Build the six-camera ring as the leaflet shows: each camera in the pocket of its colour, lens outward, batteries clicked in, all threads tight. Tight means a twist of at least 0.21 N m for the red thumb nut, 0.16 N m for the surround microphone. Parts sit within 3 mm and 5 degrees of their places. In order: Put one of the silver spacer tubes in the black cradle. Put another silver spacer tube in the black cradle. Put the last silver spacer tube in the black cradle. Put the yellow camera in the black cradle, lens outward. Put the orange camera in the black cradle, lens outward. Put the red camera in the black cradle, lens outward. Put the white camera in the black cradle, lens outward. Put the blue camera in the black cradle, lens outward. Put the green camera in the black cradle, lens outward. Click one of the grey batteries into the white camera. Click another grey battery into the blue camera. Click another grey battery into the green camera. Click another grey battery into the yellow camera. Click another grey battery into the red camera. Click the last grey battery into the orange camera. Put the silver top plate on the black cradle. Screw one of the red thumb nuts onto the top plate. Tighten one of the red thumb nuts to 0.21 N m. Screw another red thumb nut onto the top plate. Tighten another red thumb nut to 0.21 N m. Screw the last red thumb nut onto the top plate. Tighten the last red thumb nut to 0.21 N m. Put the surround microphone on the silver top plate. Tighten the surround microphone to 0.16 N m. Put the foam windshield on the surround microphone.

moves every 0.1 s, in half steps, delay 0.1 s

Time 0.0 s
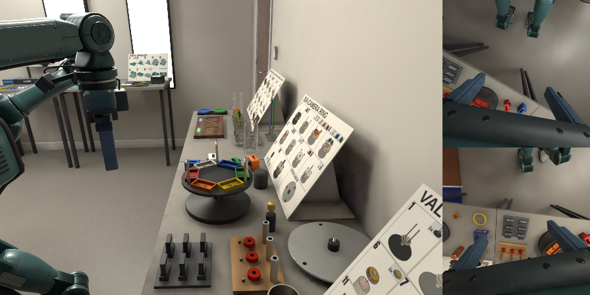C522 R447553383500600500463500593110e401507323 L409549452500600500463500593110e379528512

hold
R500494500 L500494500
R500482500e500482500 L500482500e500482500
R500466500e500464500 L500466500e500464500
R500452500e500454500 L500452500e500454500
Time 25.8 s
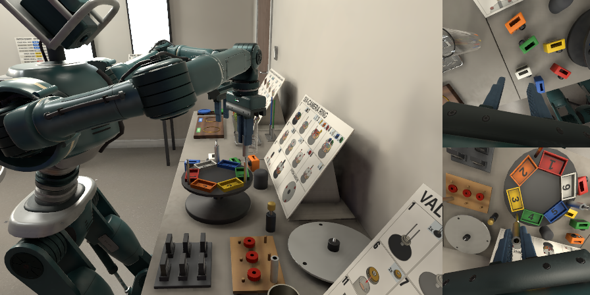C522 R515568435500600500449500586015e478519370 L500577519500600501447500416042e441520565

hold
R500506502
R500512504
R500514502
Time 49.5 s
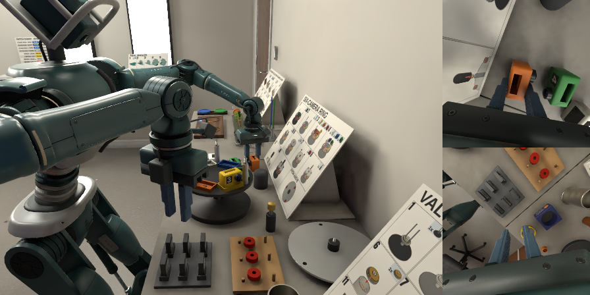C522 R480577366500600500588500452024e427529313 L528618513500600500403500476030e466537546

hold
L500484500
L500466498500498500500
L498432496500490500500
L494406492500482500500e490448506
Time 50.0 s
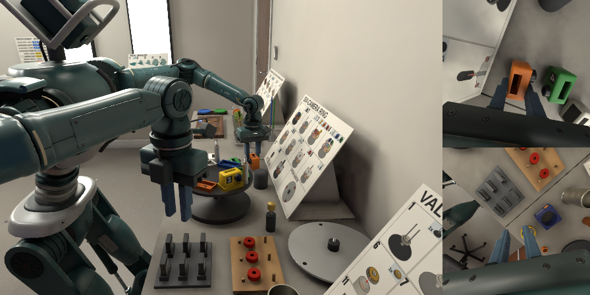C522 R480577366500600500588500452024e427529313 L528615513500600500403500475029e465535547

L488388476500472500500
L481384456500464500500
L469392431500460500500
L455408413500460502500
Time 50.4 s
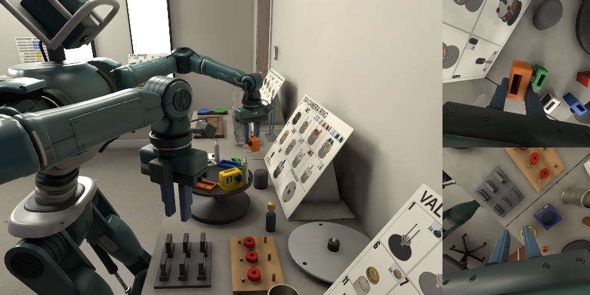C522 R480577366500600500588500452024e427529313 L526594508501600500410501457029e463524548

L446426395500460502500
L440442383500458502500
L438458381500458500500e513454450
L436470383500460500500e515456442
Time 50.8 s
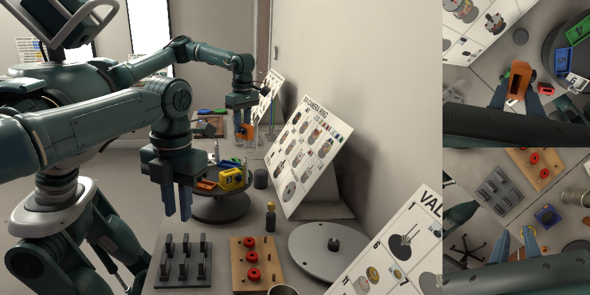C522 R480577366500600500588500452024e427529313 L515577487500600500426500433029e464514542

L432480379498460500500e517460434
L430488377498464500500e519468424
L426498377500476500500e519474418
L428508383500488500500e517482414
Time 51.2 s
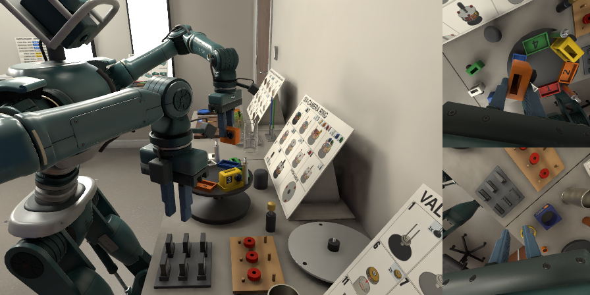C522 R480577366500600500588500452024e427529313 L501573462501600500447501415029e467506528

L438524389e519494410
L448540397e519506412
L461552425e517516432
L475558456e513520456
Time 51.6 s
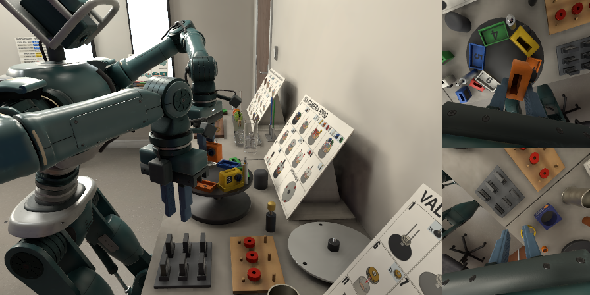C522 R480577366500600500588500452024e427528313 L488577439500600501452501412029e471504509

L488548484
L494532496
L498516502
hold
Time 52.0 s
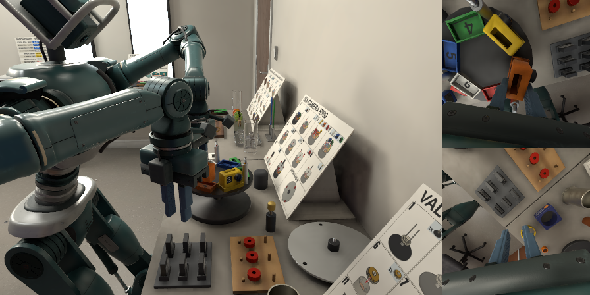C522 R480577366500600500588500452024e427529313 L484587433500600501452501412029e474507503

hold
hold
L500504500
L500512498
L498518498
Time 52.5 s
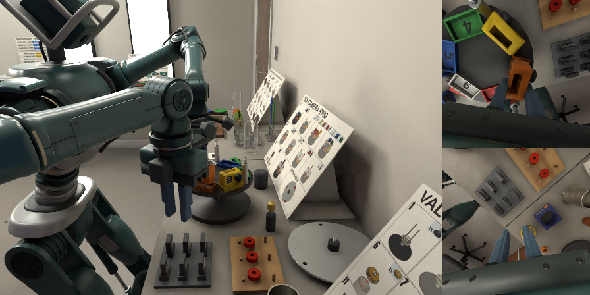C522 R480577366500600500588500452024e427529313 L484588433501600501452501413029e474508503

L500518500500498500500
L500518502
L500516502
L500518500
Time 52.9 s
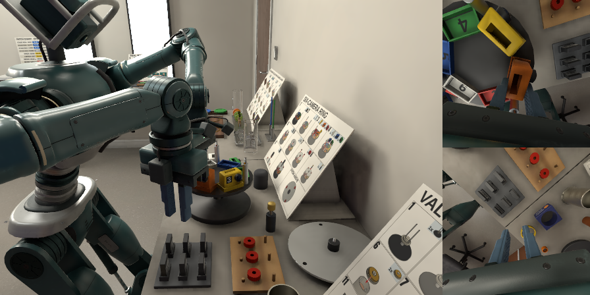C522 R479577366500600500588500452024e427529313 L484591433501600500452500412029e474509502

hold
hold
L500502500500500500515
L500502500500500500509
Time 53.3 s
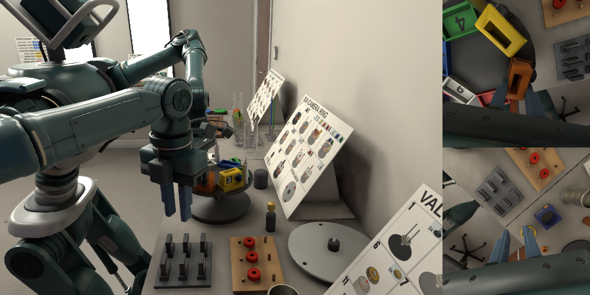C522 R480577366500600500588500452024e427529313 L484593433500600501452501412029e475510502

L500500500
hold
hold
hold
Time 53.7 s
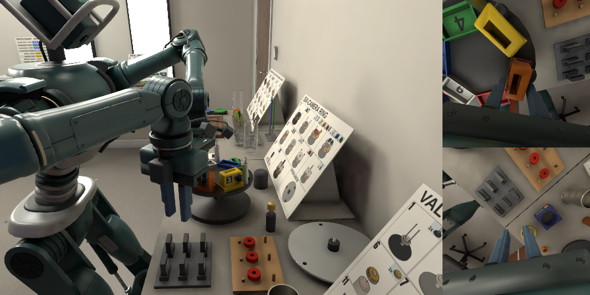C522 R480577366500600500588500452024e427529313 L484593433500600501452501412038e475510502

L500486502
L500468504
L500440508
L498422520500500500504
